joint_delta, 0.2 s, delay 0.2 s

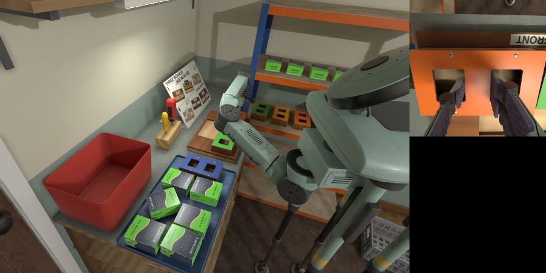R joints 40 105 88 73 78 99 86, 371 -586 87, 5 2 -100, 33 94 3, 35. Torso joints 618. Base. Camera 588 548 788, -3 -80 -60, -100 -1 6

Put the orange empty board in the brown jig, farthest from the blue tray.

R494491495502495491505465 B500500500
